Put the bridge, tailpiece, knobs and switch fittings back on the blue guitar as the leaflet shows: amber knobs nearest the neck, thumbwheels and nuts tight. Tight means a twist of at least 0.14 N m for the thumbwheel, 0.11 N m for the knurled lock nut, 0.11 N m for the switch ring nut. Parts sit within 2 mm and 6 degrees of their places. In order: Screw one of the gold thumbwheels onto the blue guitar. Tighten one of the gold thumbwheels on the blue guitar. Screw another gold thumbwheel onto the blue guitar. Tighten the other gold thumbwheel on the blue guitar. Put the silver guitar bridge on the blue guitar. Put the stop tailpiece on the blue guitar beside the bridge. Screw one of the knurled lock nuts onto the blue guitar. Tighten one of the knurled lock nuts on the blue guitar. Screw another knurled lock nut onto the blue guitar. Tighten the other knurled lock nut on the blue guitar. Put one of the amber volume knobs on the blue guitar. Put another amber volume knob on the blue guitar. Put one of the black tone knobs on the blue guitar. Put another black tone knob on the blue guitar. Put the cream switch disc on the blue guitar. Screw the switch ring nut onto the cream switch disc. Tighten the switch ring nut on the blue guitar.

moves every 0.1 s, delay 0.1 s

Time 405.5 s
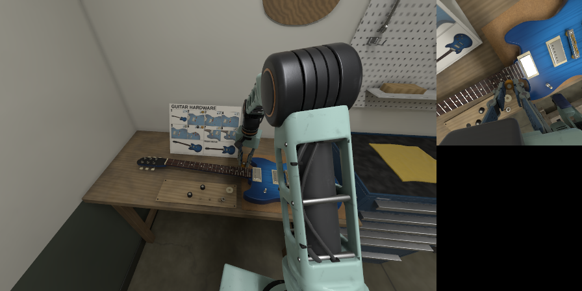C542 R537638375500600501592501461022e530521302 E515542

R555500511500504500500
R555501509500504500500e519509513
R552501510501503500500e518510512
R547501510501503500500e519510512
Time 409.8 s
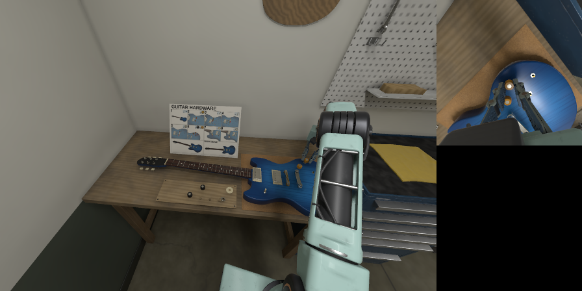C542 R619651391500600501583501444022e571554323 E515542

R499502501
hold
R500502500
R500502500
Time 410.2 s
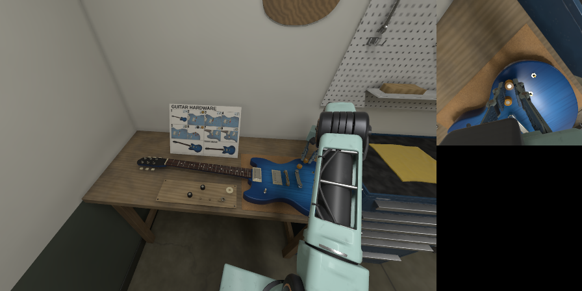C542 R619651392500600501583501444022e571555323 E515542

R500502500
R500502500
R499502500
hold
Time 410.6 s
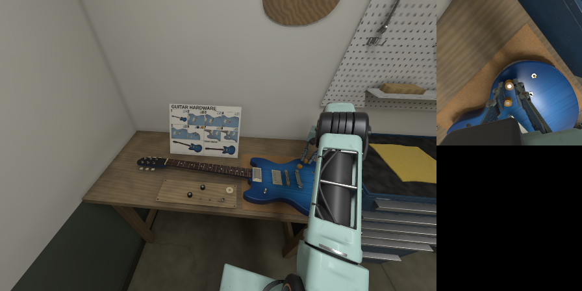C542 R619652392500600501583501444022e571555323 E515542

R500501500
R500502500
R500502500
R500502500
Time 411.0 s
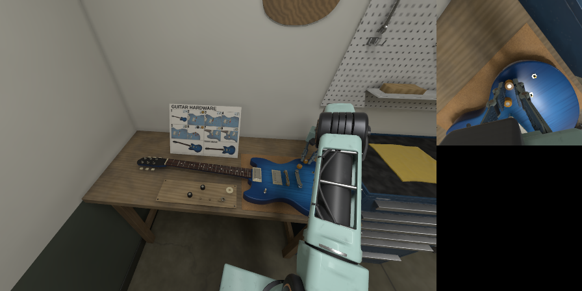C542 R619653392500600501583501444022e571555323 E515542

hold
R500501500
R500501500
hold
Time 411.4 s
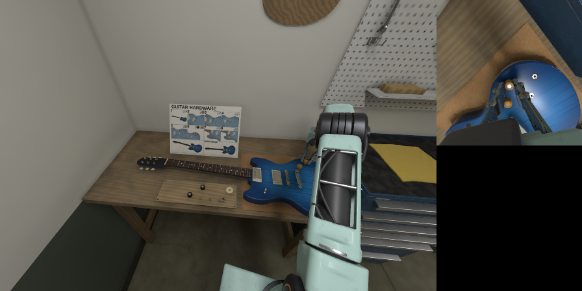C542 R619653392500600501583501444022e571556323 E515542

R500501500
R500502500
R500503500
R500504500
R500504500
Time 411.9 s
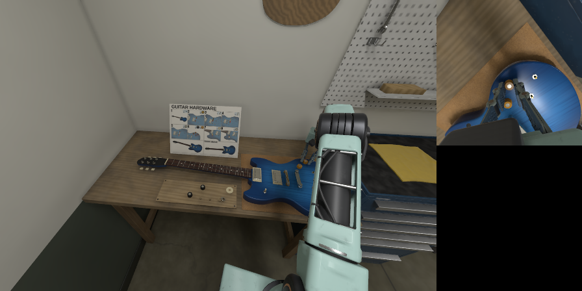C542 R619654392500600501583501444022e571556324 E515542

hold
R500505500
hold
R500506500
R500507500
R500508500
R500508499
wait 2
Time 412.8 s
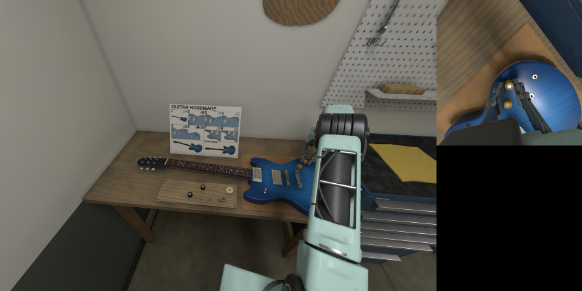C542 R619654392500600502583501444022e571556324 E515542

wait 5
R500506499
R500504499
R500502499
R501501500
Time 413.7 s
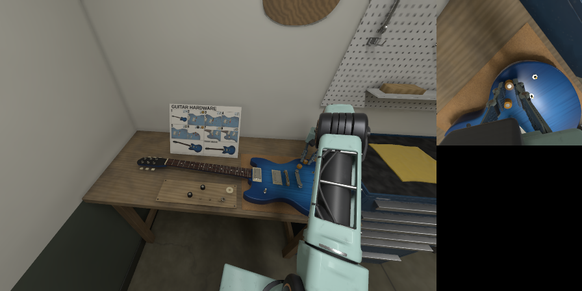C542 R619654392500600502583501444022e571555323 E515542

R501500500
hold
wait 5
R500499500
R500498500
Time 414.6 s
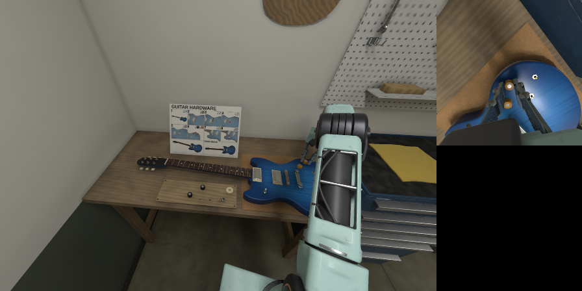C542 R619654391500600501583501444022e571556323 E515542

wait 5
R500500500
hold
hold
hold
R500500500500500500514
R500500500500500500510
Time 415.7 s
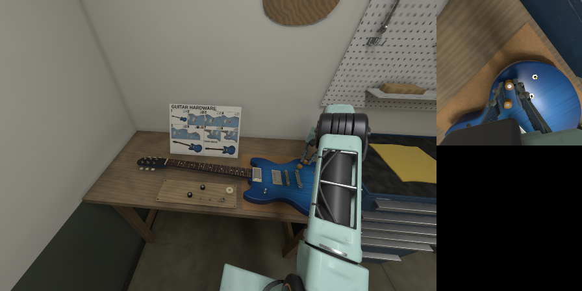C542 R619654392499600502583501444023e571556323 E515542

hold
hold
R500499500
R500495500
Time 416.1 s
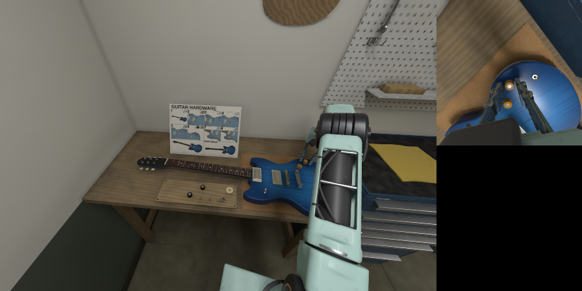C542 R619654392499600502583501444032e571556323 E515542

R500490500
R500486500
R501486499
hold
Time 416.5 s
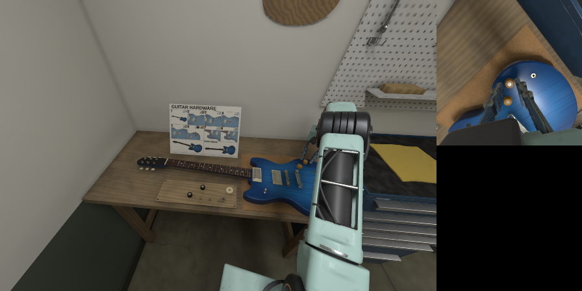C542 R619649392499600502583501444032e571553322 E515542

hold
hold
hold
R498489500
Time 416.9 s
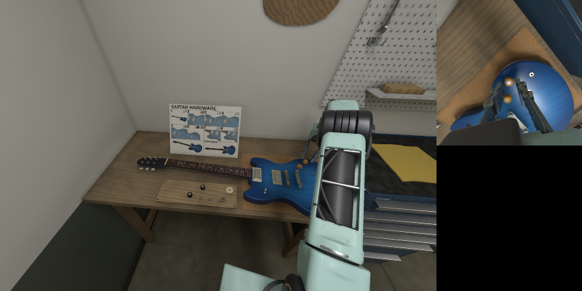C542 R619648391499600502583501444032e571553322 E515542

R495479499
R487480497
R479489494499499500500
R476494494499498500500
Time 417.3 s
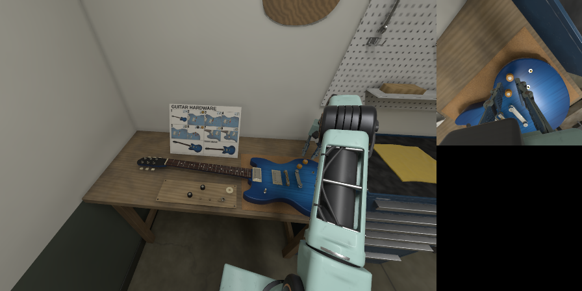C542 R615641391499600502583501444032e567547320 E515542

R475495494500498500500
R473497493500498500500
R472499493500497500500
R470500492500497500500
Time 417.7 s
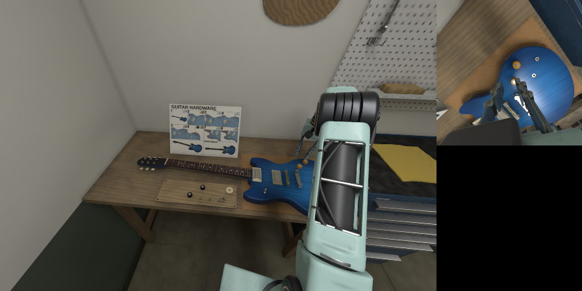C542 R604639388500600502585501447032e559538317 E515542

R470499491499498500500
R468499491499497500500
R467500491
R465500490500497501500
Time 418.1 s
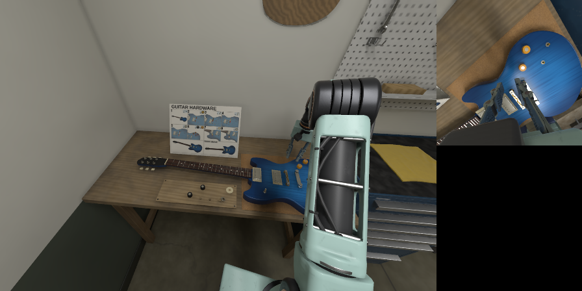C542 R591639384500600501587501451032e552532313 E515542

R464499489500497501500
R463499490499497500500
R462500490499497500500
R458500489500497500500
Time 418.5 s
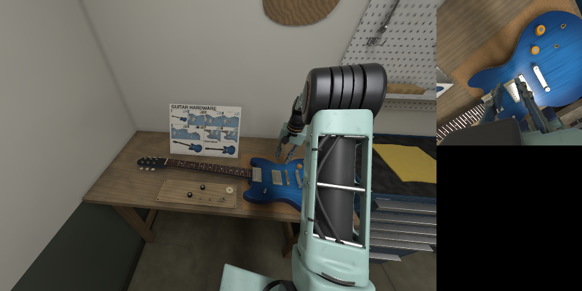C542 R575639380500600501589501455032e544526308 E515542

R457500489500497500500
R457500489499496500500
R457500489499496500500
R456499487500496501500
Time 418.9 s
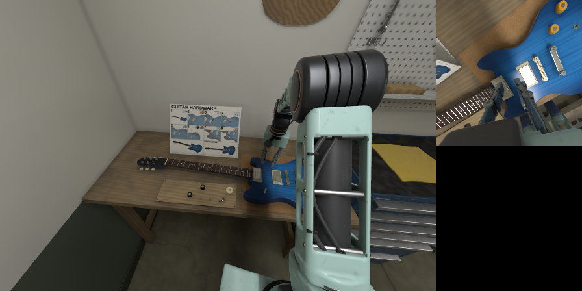C542 R556639375500600501591500460032e536521302 E515542

R455499486500497501500
R456500486499497500500
R458501488499496500500e481496490
R458501489500496501500
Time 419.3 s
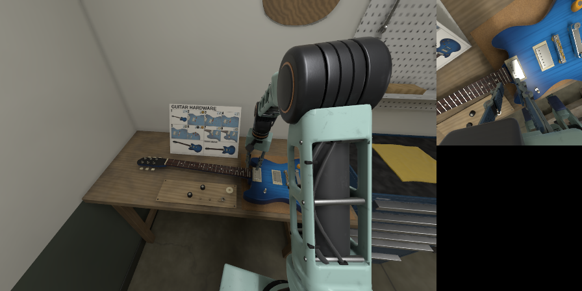C542 R536639369500600501593500464032e528518297 E515542

R457502488500497500500
R457502488499497500500
R457502488499496500500
R457500489500496501500
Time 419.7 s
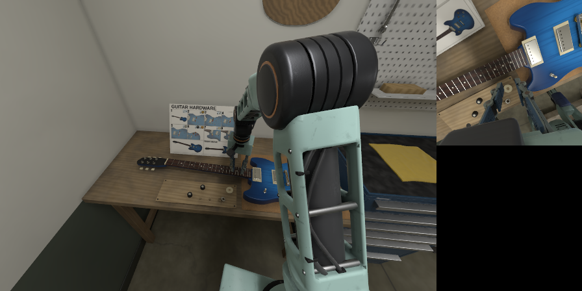C542 R518640364500600501595500469032e522517294 E515542

R457499489500497501500
R458498489500497500500
R461499490500496500500
R464499490
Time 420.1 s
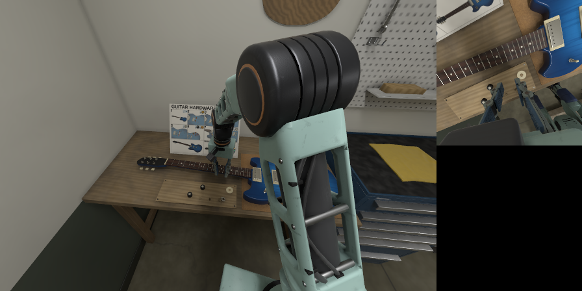C542 R500639359500600501597500474032e516517291 E515542

R465499490499497501500
R466500491500497500500
R466501491500497500500
R468503491500497500500
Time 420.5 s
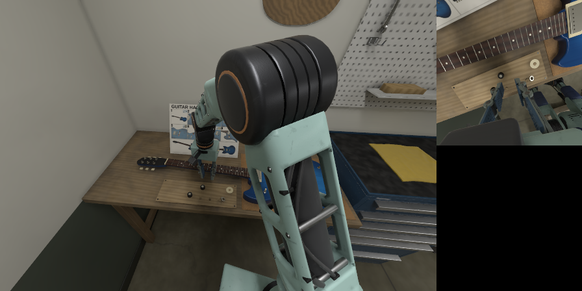C542 R484639355500600501598500479032e510518289 E515542

R470506491500497501500
R471508491500498501500
R474510492500498500500
R479515494500498500500
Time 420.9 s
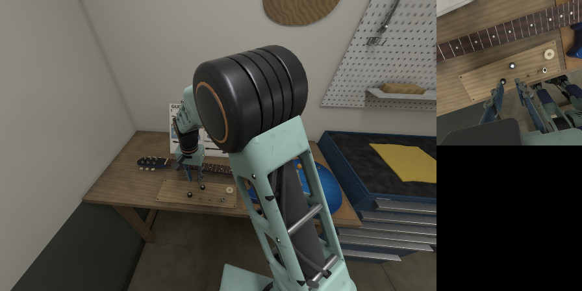C542 R471642351500600500598500482032e505520290 E515542

R484520495
R492522497
R497525498
R501526498
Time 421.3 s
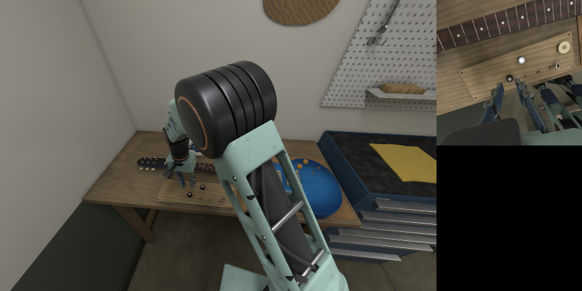C542 R465651350500600500599500484032e500525293 E515542

R502523499
R501514499
hold
hold
